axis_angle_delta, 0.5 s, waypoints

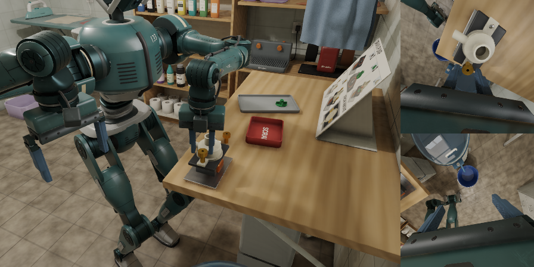R 381 -381 214, 0 0 -100, 0 -100 0, 110. L 455 -87 113, 0 0 -100, 83 55 0, 36. Base. Camera 857 -560 560, -55 64 -54, 76 65 0

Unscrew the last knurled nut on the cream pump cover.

right position: 0.0 0.0 0.0
left position: 0.1 0.0 -0.2; rotation: -0.24 -0.12 -0.96 0.2; gripper: 1.5
base: 0.0 0.0 0.0
